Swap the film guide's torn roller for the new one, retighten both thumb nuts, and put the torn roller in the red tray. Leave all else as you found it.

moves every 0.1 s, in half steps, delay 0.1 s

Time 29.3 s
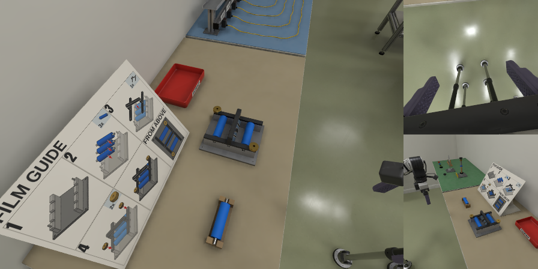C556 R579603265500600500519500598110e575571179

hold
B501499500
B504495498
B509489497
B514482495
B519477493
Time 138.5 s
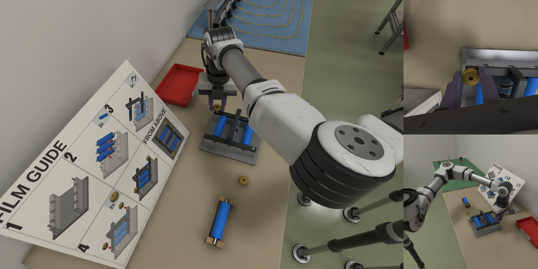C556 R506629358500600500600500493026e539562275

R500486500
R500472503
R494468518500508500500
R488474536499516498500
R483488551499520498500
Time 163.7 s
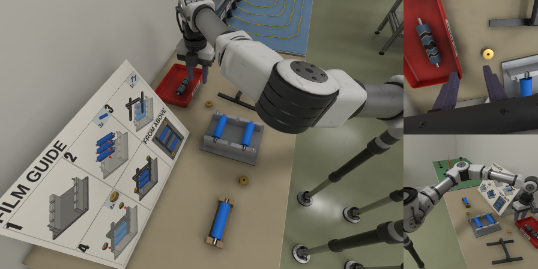C556 R491618380499600500594501465039e530558301

R563496432
R560496428
R555496425500498497500
R544498419
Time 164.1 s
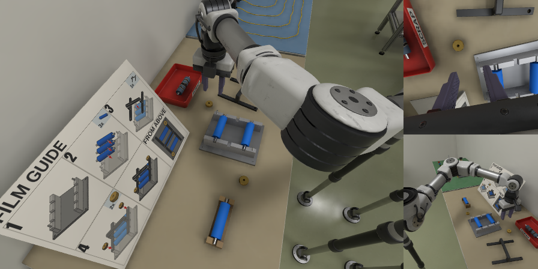C556 R504617366499600500594501466039e536555284

R532498413
R516500408
R502502407
R495504407500500500500
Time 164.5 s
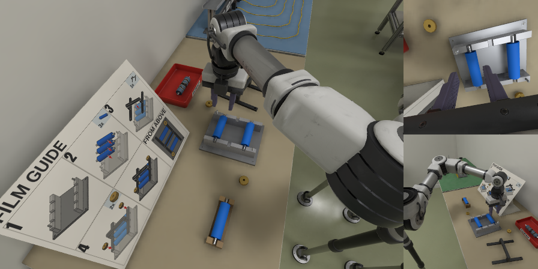C556 R509617348500600500594500467039e546553268

R495504410e549512440
R495504410e550516442
R495504410
R495504407
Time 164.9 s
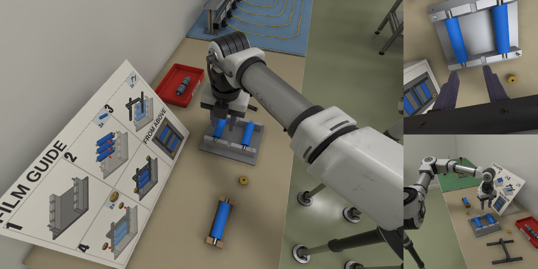C556 R508618329500600500594500467039e556555255

R495504405
R495504405
R495506407
R496504409
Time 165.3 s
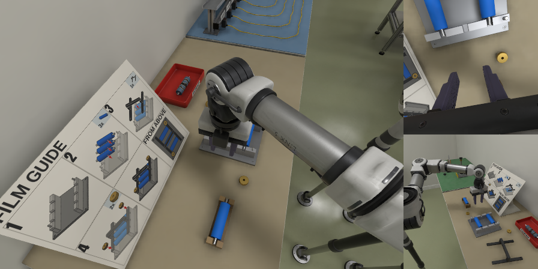C556 R507619310500600500594500467039e568557245

R496502409
R495502407
R495504407
R495508410e542516478
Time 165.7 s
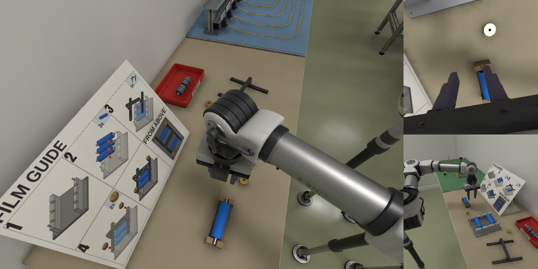C556 R506619291500600500594500467039e578559239

R494516416e536522480
R497540432
R501560452
R501564476
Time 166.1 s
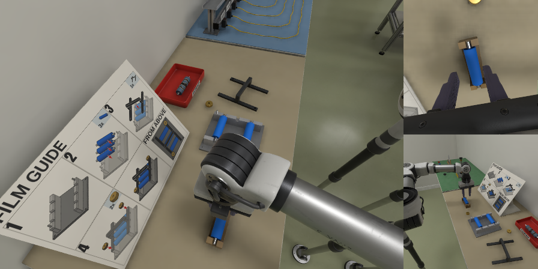C556 R506625276500600500594500467039e586563235

R501550492
R500528500
hold
R500500500
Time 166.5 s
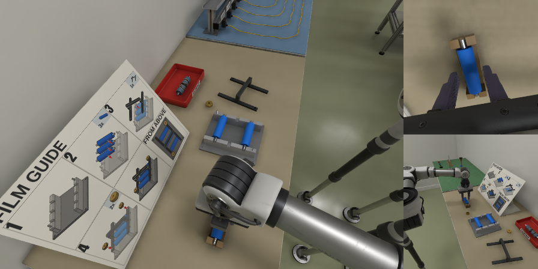C556 R506634274500600500594500467039e587568234

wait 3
R500504500
R499510498
R499516498
R496520498
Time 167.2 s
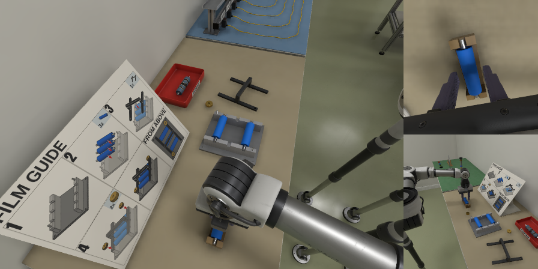C556 R506635273500600500594500467039e587568233

R497522497
R497522497
R499518498
R499512498
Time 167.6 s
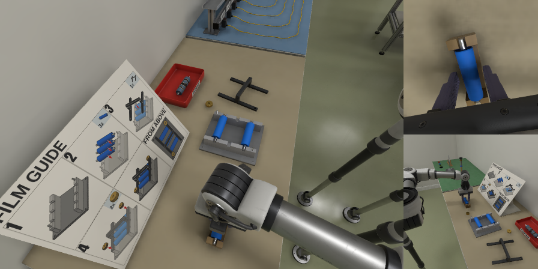C556 R505639273500600500594500467039e586570233

R499506498
hold
hold
R500500500500500500460
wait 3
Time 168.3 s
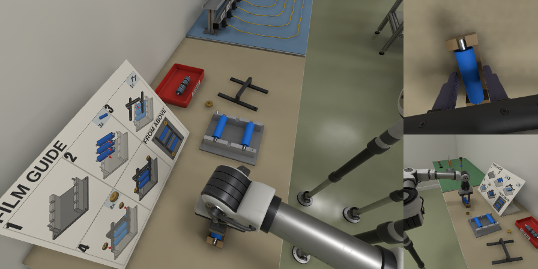C556 R505640273500600500594500467039e586571233

hold
hold
hold
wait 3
R498486501
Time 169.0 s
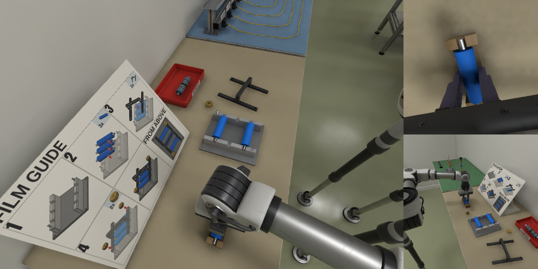C556 R505640273500600500594500467025e586571233

R498470501
R497450500
R500438500
R501432507
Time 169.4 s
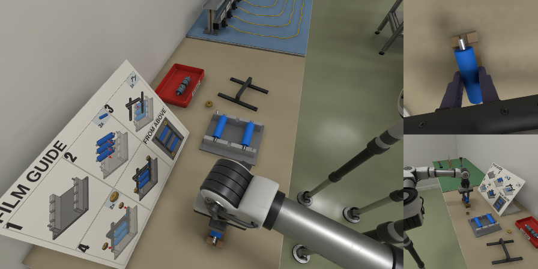C556 R505633273500600500594500467025e586568234

R503436516
R507456536
R511478556
R513494568e476500509
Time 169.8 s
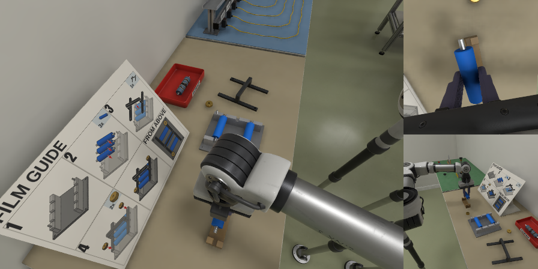C556 R506622278500600500594500467025e586562235

R513498568e476500509
R516500565
R517500567
R515500568
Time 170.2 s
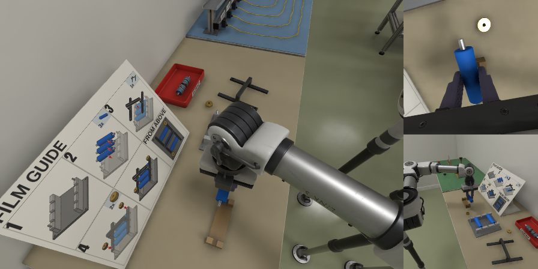C556 R509622291500600500594500467025e582561237

R513500568
R513500568
R513500568
R511500566
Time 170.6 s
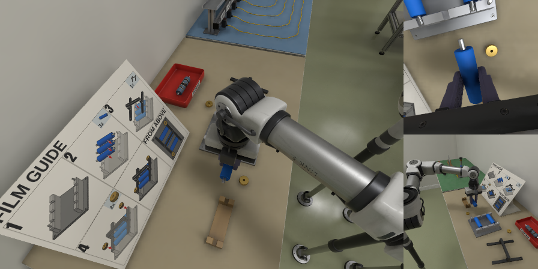C556 R511622305500600500594500467025e575559240

R511502566
R513500568
R512498571e458500528
R511498569
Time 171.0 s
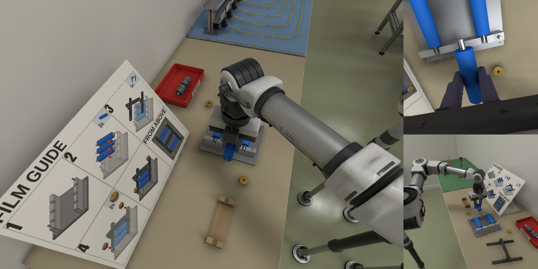C556 R514622319500600500594500467025e568558245

R513500568
R513500568
R513502565
R511522551
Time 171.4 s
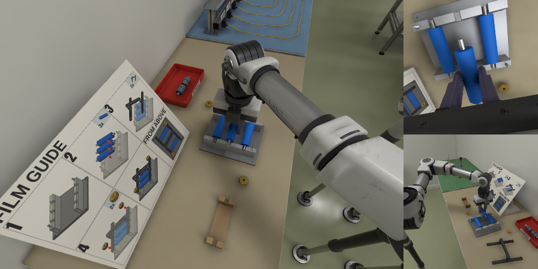C556 R516622333500600500594500467025e559557252

R508540535
R504546517
R501538507
R500522500
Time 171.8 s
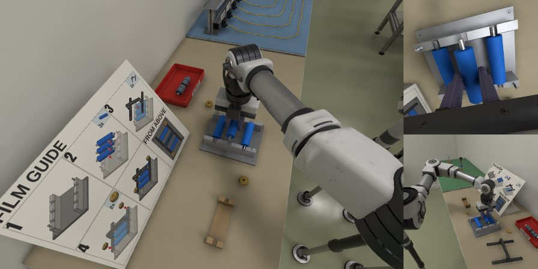C556 R518630339500600500594500467025e553559257

hold
R500500500
hold
hold
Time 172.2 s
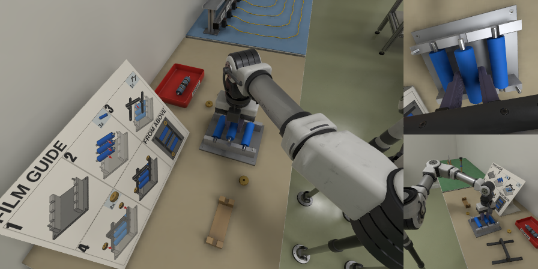C556 R518632340500600500594500467025e553560257

hold
R502502499
R503504500
R503506500
R501504502
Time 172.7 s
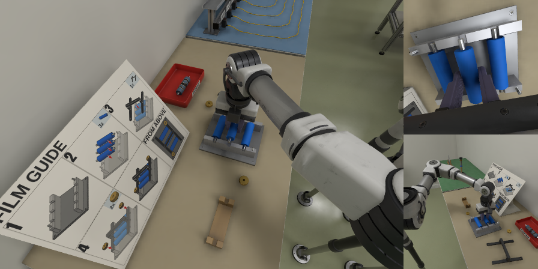C556 R518632340500600500594500467025e552561257

R501502502
hold
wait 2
R500502500
R500504500
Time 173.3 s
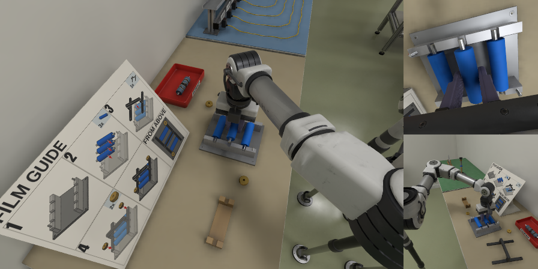C556 R518633340500600500594500467025e552561257

R502508499
R502508499
R500510500
R500510500
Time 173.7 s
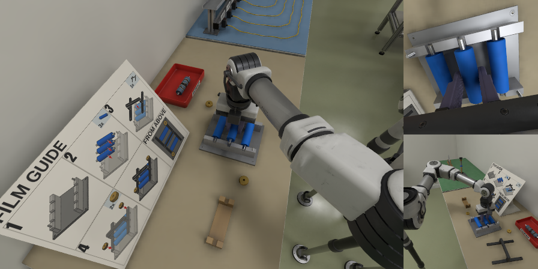C556 R518634340500600500594500467025e552561257

R500512500
R500510500
R498508501
R500506500
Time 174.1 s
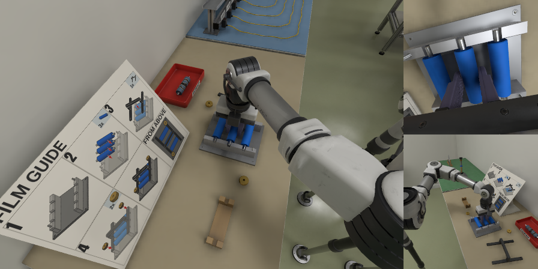C556 R518637340500600500594500467025e552562257

hold
hold
R500500500500500500514
R500500500500500500509
hold
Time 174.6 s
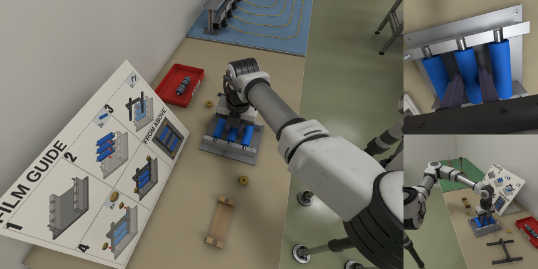C556 R518637340500600500594500467025e552563257

hold
hold
hold
hold
